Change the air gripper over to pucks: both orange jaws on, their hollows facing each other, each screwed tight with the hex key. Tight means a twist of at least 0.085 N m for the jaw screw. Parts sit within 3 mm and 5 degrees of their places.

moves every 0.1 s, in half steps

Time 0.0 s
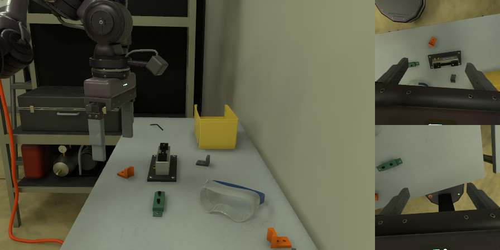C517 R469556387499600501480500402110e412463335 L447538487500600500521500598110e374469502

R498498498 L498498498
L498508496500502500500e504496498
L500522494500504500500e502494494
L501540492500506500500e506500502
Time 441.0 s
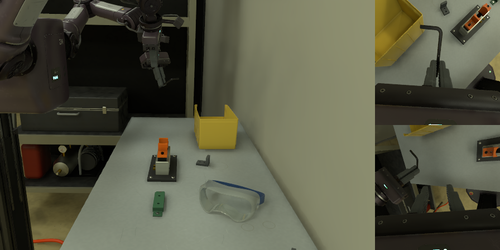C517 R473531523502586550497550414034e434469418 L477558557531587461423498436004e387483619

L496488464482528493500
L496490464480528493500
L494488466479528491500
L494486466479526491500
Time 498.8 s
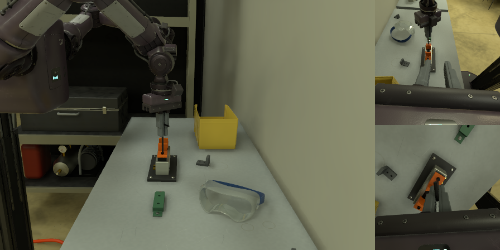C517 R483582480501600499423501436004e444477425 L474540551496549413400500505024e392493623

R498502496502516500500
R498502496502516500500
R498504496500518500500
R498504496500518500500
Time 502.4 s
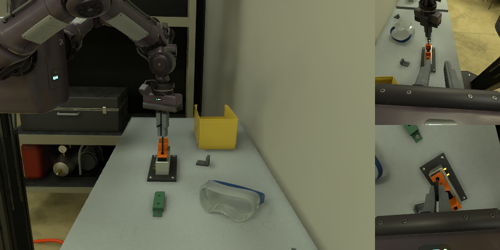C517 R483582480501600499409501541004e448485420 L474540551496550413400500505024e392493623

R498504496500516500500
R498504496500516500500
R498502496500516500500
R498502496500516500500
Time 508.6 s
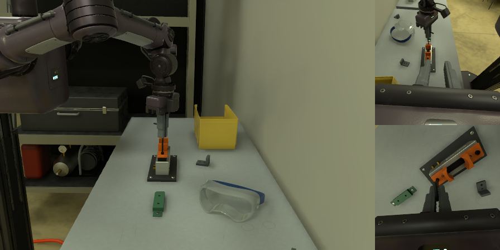C517 R483583480498600499550502587004e452498416 L474540551496550413400500505024e392493623

R496508496500514500500
R496508496500512502500
R496508496500512502500
R496508496500514502500
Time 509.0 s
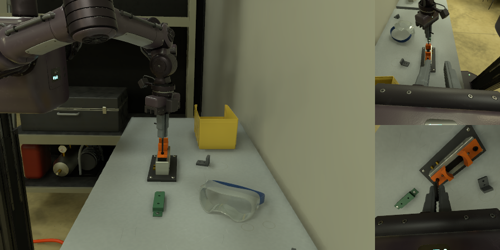C517 R483583480498600499558501582004e452498415 L474540551496550413400500505024e392493623

R496508498498514502500
R496508498498512502500
R496508496500512502500
R496508496500514502500
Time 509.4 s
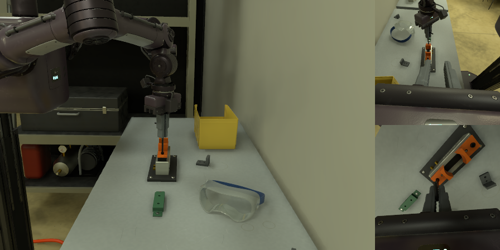C517 R483583480498600499565502576004e452499415 L474540551496549413400500505024e392493623

R496508496500514500500
R496508496500512500500
R496508496500512502500
R496508496500514502500
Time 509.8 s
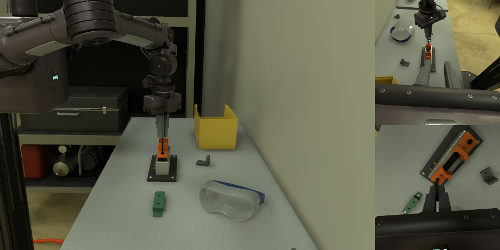C517 R482583480499600500570501571004e452499415 L474540551496550413400500505024e392493623

R496508498498514502500
R496508498498512502500
R496508496500512502500
R496508496500514502500
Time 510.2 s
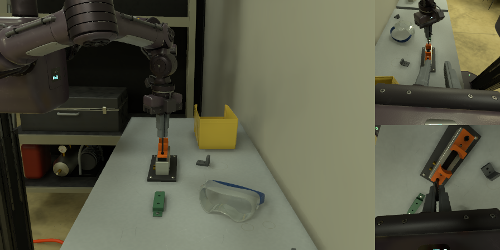C517 R483583480498600500577502563004e452500415 L474540551496549413400500505024e392493623

R496508496500514502500
R496508496500514502500
R496508496500514502500
R496508496500512502500
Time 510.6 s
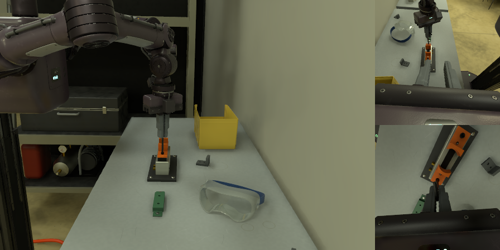C517 R483583480498600500583501556004e452501414 L474540551496550413400500505024e392493623

R496508496500512502500
R496508498498514502500
R498500498500498500500
hold
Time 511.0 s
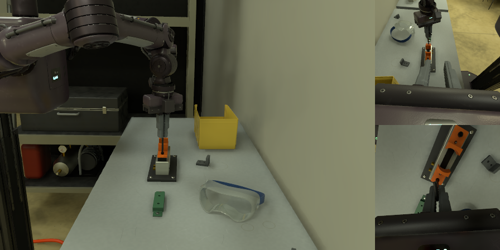C517 R483583480498600500584502554004e452501414 L474540551496550413400500505024e392493623

hold
hold
hold
R500500498500506500500
R500500498500512500500e500492504
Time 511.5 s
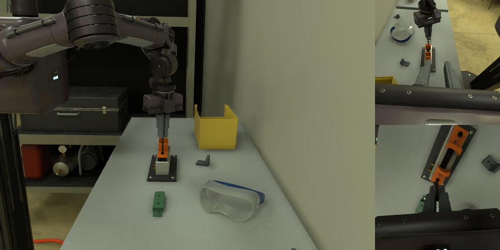C517 R483583480498600500585502552004e452501414 L474540551496550413400500505024e392493623

hold
hold
hold
hold
R500500498500506500500
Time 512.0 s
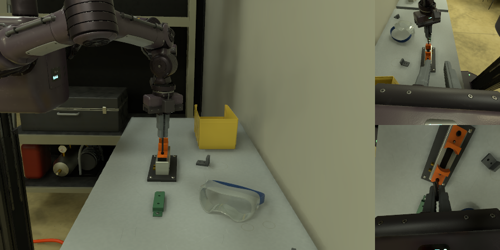C517 R483583480498600500586502550004e452500415 L474540551496549413400500505024e392492623

R500500496500508500500e498492504
R498500496500506498500
hold
R498500496500502500500
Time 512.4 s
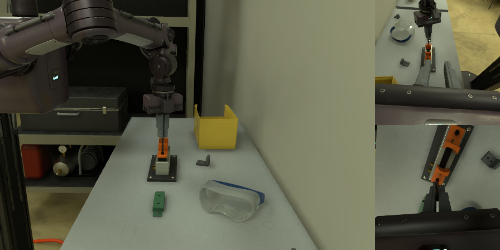C517 R483583480499600500588501547004e452498415 L474540551496549413400500505024e392493623

hold
hold
R498500496500506500500e501494508
R498500498500508500500
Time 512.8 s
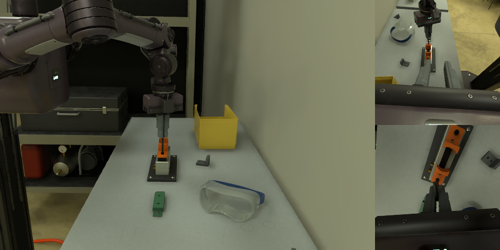C517 R483583480498600501589501546004e451498414 L474540551496550413400500505024e392493623

hold
hold
R498500498500506500500e501492508
R498500498500510500500
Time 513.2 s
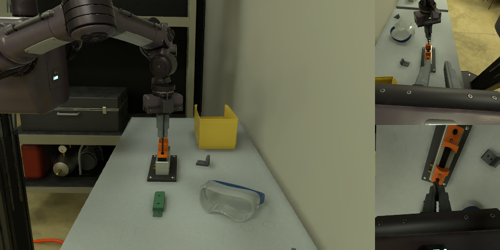C517 R483583480498600500590501543004e451497415 L474540551496550413400500505024e392493623

hold
hold
R498500498500496500500e499488510
R498500498500490500500
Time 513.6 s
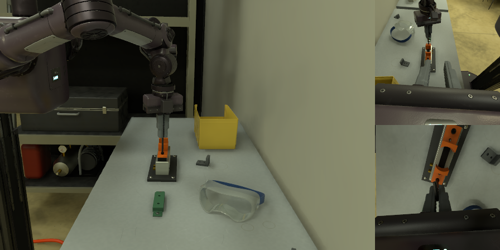C517 R483583480498600500591501542004e451495415 L474540551496550413400500505024e392493623

hold
hold
hold
R498498498e498490506
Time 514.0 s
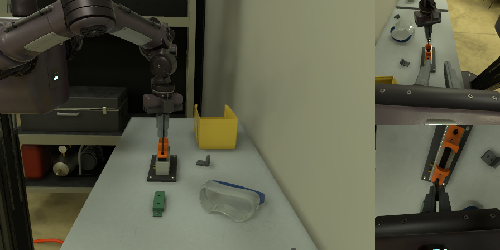C517 R483583480498600500589501545004e450495416 L474540551496550413400500505024e392493623

R496494498
R496492498e497484508
R498488496
R498484496
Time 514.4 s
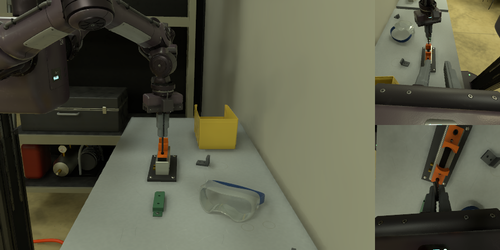C517 R483583480499600500589501545004e449491416 L474540551496550413400500505024e392493623

R498486496
R498490498
R500494498
R500496498
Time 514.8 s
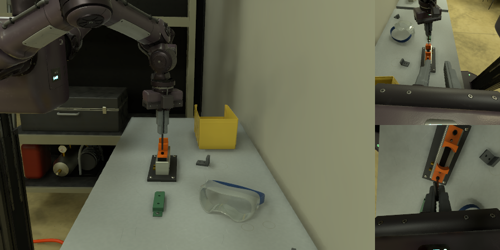C517 R483580480498600500589501545004e449490416 L474540551496549413400500505024e392493623

hold
hold
hold
R498494498500490500500
R500488500500482500500e497486510
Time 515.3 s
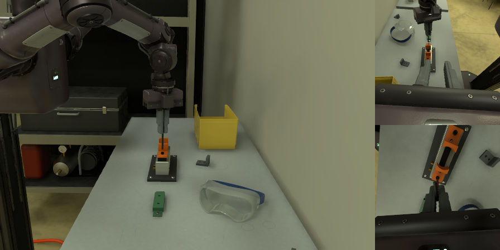C517 R483579480498600500588501547004e449490416 L474540551496550413400500505024e392493623

R498482500500474500500
R498480502500466500500
R496480500500464498500
R498480498500466498500
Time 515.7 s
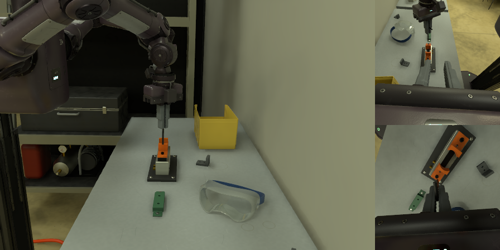C517 R483576480499600500577501564004e447486418 L474540551496549413400500505024e392493623

R500480498500464500500
R498482498500464500500
R498482500500464500500
R500484502500464500500
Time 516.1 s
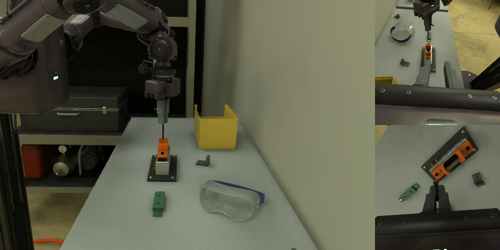C517 R483571480499600499553501585004e446483419 L474540551496549413400500505024e392493623

R498488502500466500500e495484510
R496490502502466500500
R494488504502464500500
R494488506500464500500
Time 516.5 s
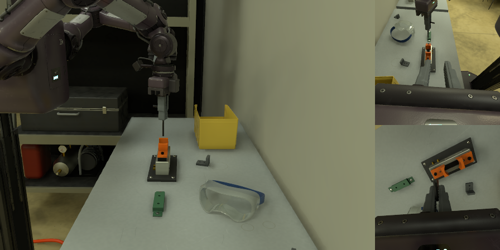C517 R483569481499600499528501596004e444480420 L474540551496549413400500505024e392493623

R494488506500464498500
R498490504502464500500
R496490506500466500500
R496490506500466500500
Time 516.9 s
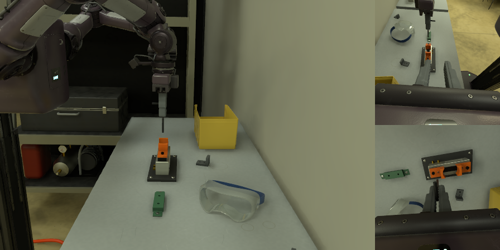C517 R482567483500600499501501600004e443478422 L474540551496550413400500505024e392493623

R496488506500464500500
R496488504502464500500
R496488504502464500500e493486512
R496488504500466500500
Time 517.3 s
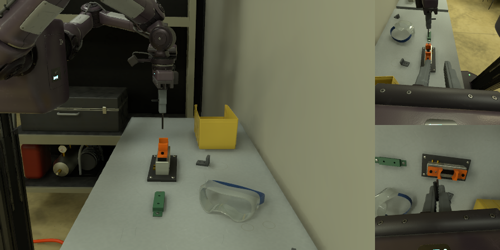C517 R482565485500600500473500596004e442475424 L474540551496550413400500505024e392493623

R496488504500466500500
R496488504500464500500
R496488504500464500500
R496490506500464500500
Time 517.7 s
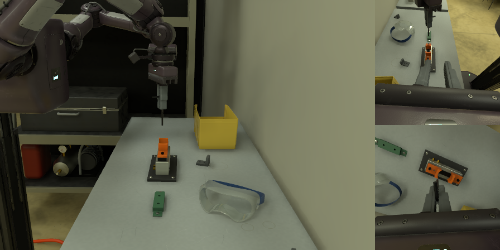C517 R482562486500600500450500587004e440472426 L474540551496549413400500505024e392493623

R496490504502464500500
R494490504502466500500
R494490504500466500500
R494490504500464498500
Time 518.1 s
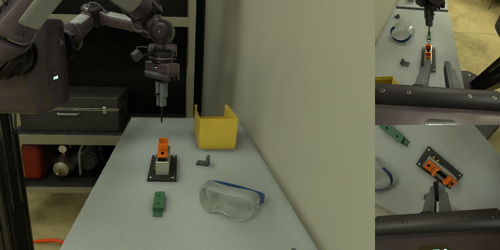C517 R482560488500600500426500568004e439470428 L474540551496550413400500505024e392493623

R497490510500464498500
R497492514500464498500e493488520
R497492514502464498500
R497492512502466498500
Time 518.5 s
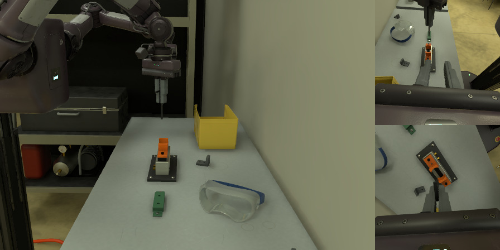C517 R481558491501600500410501544004e437467431 L474540551496549413400500505024e392493623

R495492512502466498500
R495492514500464498500
R493492516500464498500
R493492514502466496500
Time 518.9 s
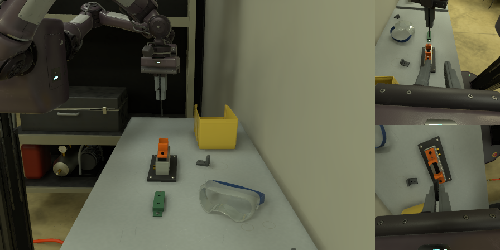C517 R481557495503600501402502519004e435466433 L474540551496550413400500505024e392492623

R493492512502464496500
R495490512500464498500
R495490514500464498500
R495490514502464498500
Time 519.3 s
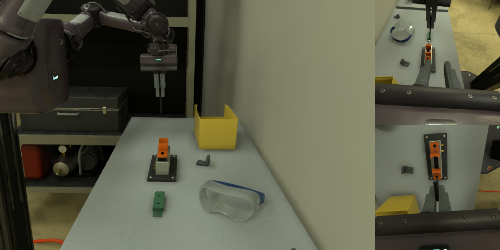C517 R480555498504600502401505491004e433464436 L474540551496550413400500505024e392492623

R495492512502466498500
R495492514500466498500e489490519
R497490514500464498500
R495490514502464498500
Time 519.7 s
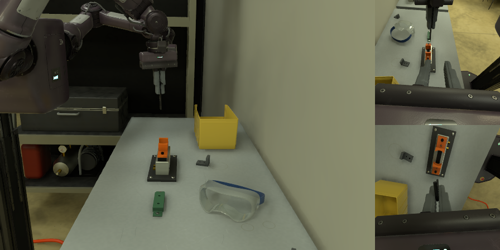C517 R480554502505600504406506467004e431461438 L474540551496550413400500505024e392493623

R493492514502466496500
R495492514500466496500
R497490518500464498500
R495490518502464498500
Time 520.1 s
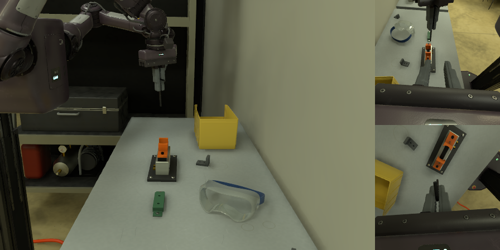C517 R479552505506600505418508443004e429460441 L474540551496550413400500505024e392493623

R493492522508466496500
R492490527514468493500
R492488527516470493500
R492486529516470493500
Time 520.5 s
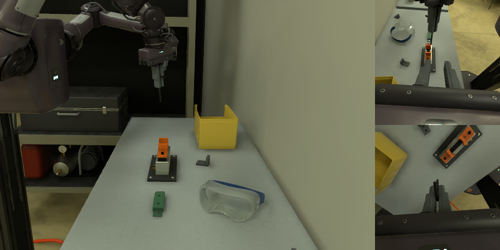C517 R478550511507599514436515424004e428460438 L474540551496549413400500505024e392493623

R492488529518470493500
R490488531518470493500
R490488531517470491500
R492488531517470491500
